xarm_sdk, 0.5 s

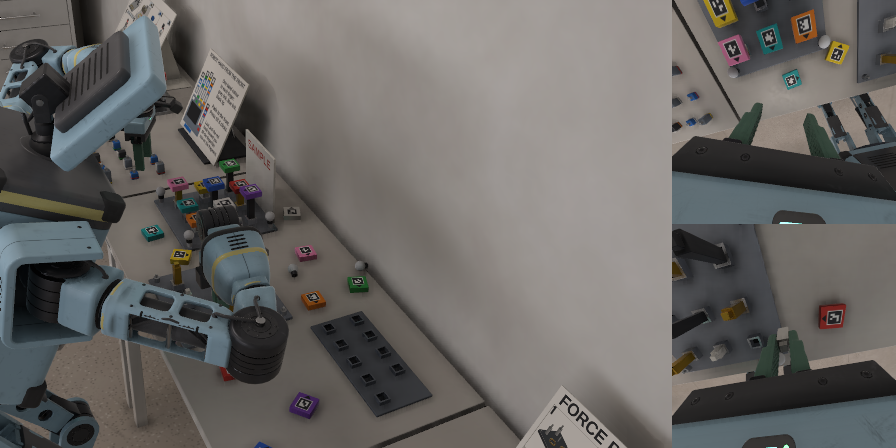R 371 -164 91, 0 0 -100, -1 -100 0, 15. L 361 304 208, 0 0 -100, -50 -86 0, 58. Base. Camera -59 -1319 1114, 43 72 -55, 88 -48 6
right.set_servo_cartesian([371.4, -163.6, 90.7, 179.9, -0.2, -0.5])
right.set_gripper_position(116)
left.set_servo_cartesian([361.1, 304.4, 207.8, 179.8, -0.1, -30.2])
left.set_gripper_position(451)
base.move(0.0, 0.0, 0.0)

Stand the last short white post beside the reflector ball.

right.set_servo_cartesian([347.7, -104.1, 71.1, 180.0, -0.1, -0.4])
right.set_gripper_position(77)
